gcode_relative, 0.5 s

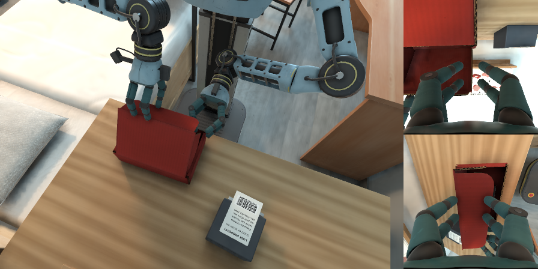R 468 -56 192, 42 1 -91, -91 -2 -42, 45, tips 19 -30 131, 19 31 131, -19 31 131, -19 -31 131. L 440 88 125, 98 -3 -21, 4 100 3, 25, tips 19 21 131, 19 -21 131, -19 -21 131, -19 21 131. Base. Camera 742 174 699, -44 -12 -89, -34 94 4

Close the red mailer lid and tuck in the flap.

T1 G91 G1 X0.0 Y0.4 Z0.0 A0.0 B0.0 C0.0 S41.5
T1 M100 (index) 0.0 -1.0 0.3
T2 G91 G1 X21.5 Y55.8 Z17.5 A12.3 B17.0 C-26.8 S25.5
M100 (base) 0.0 -0.2 0.0
